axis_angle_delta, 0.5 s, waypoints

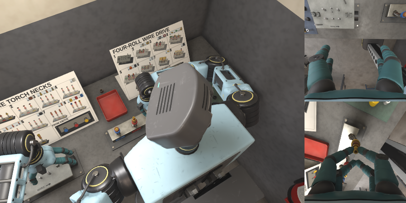R 350 -37 161, 0 0 -100, -94 -35 0, 5, tips 19 -9 130, 19 12 131, -19 7 130, -19 -4 131. L 244 375 333, 0 0 -100, 0 -100 0, 112, tips 19 66 131, 19 -66 131, -19 -66 131, -19 66 131. Base. Camera -88 165 1079, 45 -23 -86, -49 -87 -2

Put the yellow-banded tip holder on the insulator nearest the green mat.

right position: 0.9 0.1 -0.1; rotation: -0.01 0.00 -1.00 25.6; gripper: 0.0; thumb: 0.0 0.9 -0.4; index: -0.1 -1.6 -0.7; middle: 0.0 -1.6 -0.8; ring: 0.0 1.6 -0.9
left position: 0.0 0.0 0.0; rotation: 0.75 -0.66 -0.06 0.1
base: 0.0 0.0 0.0
